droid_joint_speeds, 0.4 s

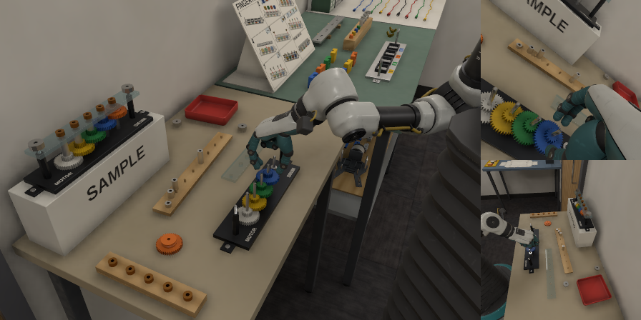R joints -17 19 123 -10 -78 53, 343 -359 74, 4 1 -100, 74 -67 3, 34, tips 15 22 124, 23 71 125, 7 71 125, -10 40 66, -22 39 59. Torso joints 407. Base. Camera 605 302 608, -23 -77 -59, -96 28 0

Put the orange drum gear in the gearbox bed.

[0.34, -0.13, 0.03, -0.01, -0.32, -0.22, 0.64, 0.000, 0.000, 0.000, 0.000, 0.000, 0.000, 0.000, 0.000, 0.000, 0.000, 0.000, 0.000, 0.000, 0.000, 0.000, 0.000, 0.000, 0.000, 0.000]
